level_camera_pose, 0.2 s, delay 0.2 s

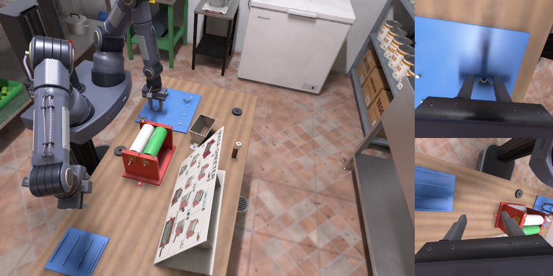R -306 728 427, -3 91 42, -7 -42 90, 72. L -181 912 1024, 0 100 0, -98 0 19, 39. Base. Camera 933, 6 73 68, 100 -8 0
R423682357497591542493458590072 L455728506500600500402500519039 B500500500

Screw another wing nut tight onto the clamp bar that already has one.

L455725506500600500402500519028
